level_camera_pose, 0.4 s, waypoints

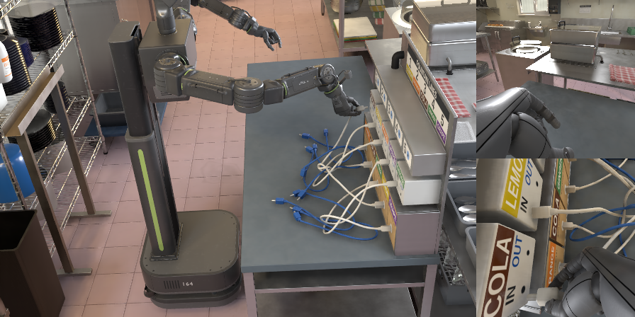R 339 981 1739, 74 47 48, -8 77 -64, 3, tips 7 29 104, 13 51 106, 5 38 53, -9 36 47, -18 35 43. L 80 949 2282, 41 76 -50, -78 0 -63, 17, tips 13 -19 104, 13 -60 105, 5 -37 62, -8 -34 56, -18 -33 50. Base. Camera 1178, -5 55 83, 100 9 0
R585745685574547548492577436003t500500500i500500500m500500500r500500500l500500500 L520737821541576450422500437017t500500500i500500500m500500500r500500500l500500500 B500500500

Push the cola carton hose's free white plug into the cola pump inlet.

R586746683578548539484577438000t508528487i505471485l501499501 Li500501500l500500501
